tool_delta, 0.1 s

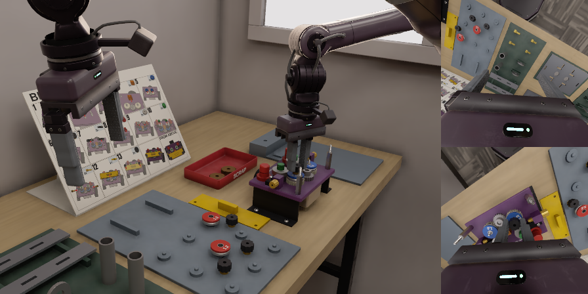R 194 433 968, 0 100 0, -85 0 -52, 24. L -154 237 550, 11 99 9, -22 11 -97, 110. Base. Camera 541, 1 38 93, 100 -3 0

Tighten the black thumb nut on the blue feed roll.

R500500500500500495510 L500500500500500500500 B500500500
